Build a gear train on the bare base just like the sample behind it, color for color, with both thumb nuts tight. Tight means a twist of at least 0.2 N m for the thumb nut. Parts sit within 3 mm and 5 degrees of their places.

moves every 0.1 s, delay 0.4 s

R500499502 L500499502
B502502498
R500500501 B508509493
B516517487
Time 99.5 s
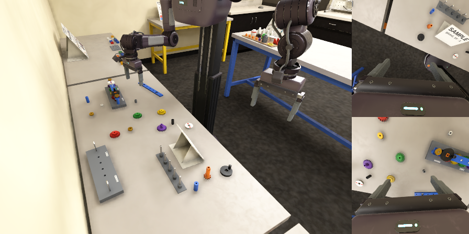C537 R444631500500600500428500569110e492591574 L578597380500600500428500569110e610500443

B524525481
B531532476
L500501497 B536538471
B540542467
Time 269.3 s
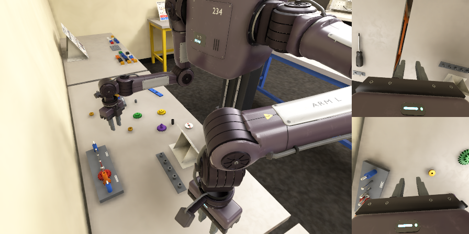C537 R429659437499600500549500587031e512608475 L520628305499600500440500580028e590536309

hold
hold
Re496501506
R501500510500500500504
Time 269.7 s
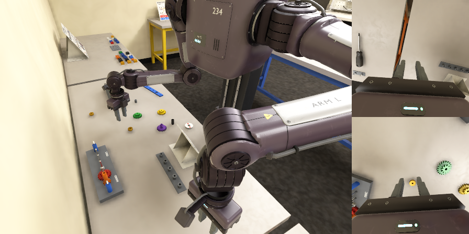C537 R431661459500600500552500586034e521606475 L520628305499600500440500580028e590536309

R503502530500501500500
R505504545
R505504549
R504503549500500500504
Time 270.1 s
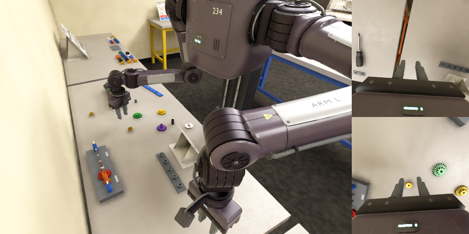C537 R431661460500600501552500586034e521607476 L520629305500600500440500580028e590536309

R504503548500500500497e494501495
R504503548
R503503548
R504503549501500500507
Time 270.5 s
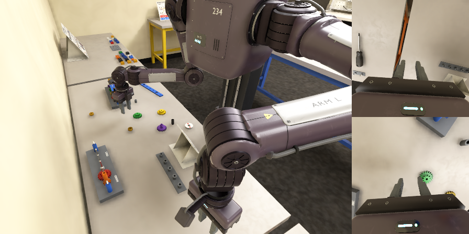C537 R433663477500600500552500585038e523606472 L520628305499600500440500580028e590536309

R505503549
R505505546
R504508539
R503513529
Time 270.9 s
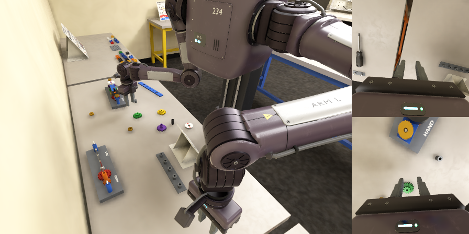C537 R435664500500600500552500585035e518607468 L520628305499600500440500580028e590536309

R502519515
R501519505
R501515501
R501510500
